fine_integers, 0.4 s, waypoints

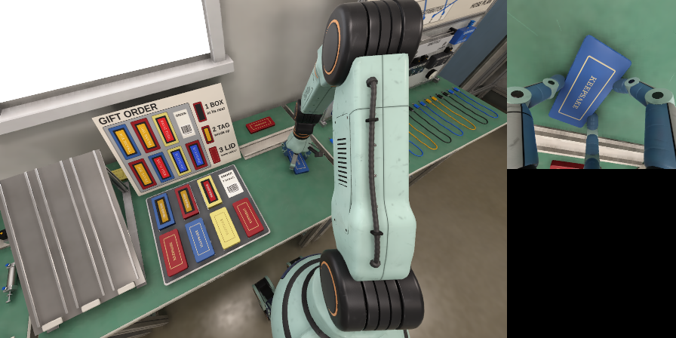R 406 -212 834, 0 0 -100, 26 97 0, 68, tips 0 -48 147, 33 21 146, -34 21 146. Base. Head -28 56. Camera 35 177 1516, 49 -26 -83, -47 -88 0
40582,-21240,83420,4090,31106,38,6848,0,-4762,14655,3308,2101,14550,-3372,2137,14589,0,0,0,-4898,9766

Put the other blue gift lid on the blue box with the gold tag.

40455,-21284,84861,4089,31108,37,5268,0,-3185,14457,3149,968,14450,-3047,992,14490,1,0,0,-4895,9766
